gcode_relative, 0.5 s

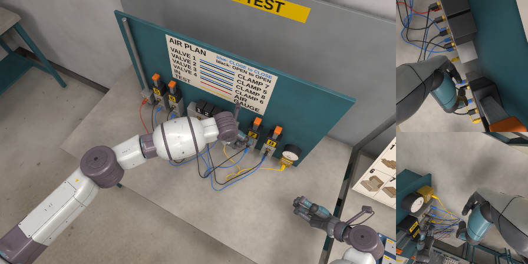R 824 -478 975, 21 98 -4, 0 -4 -100, 8, tips 24 38 133, 26 78 135, 9 54 93. L 968 -223 941, 29 -73 -62, 3 -64 77, 8, tips 24 -38 133, 26 -79 136, 9 -54 93. Base. Camera 467 -288 1949, 40 25 -88, 48 -87 -3

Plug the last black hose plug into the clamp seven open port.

T1 G91 G1 X0.0 Y0.0 Z0.0 A0.0 B0.0 C0.0 S7.8
T2 G91 G1 X-29.8 Y18.2 Z14.4 A0.0 B0.0 C0.0 S8.1
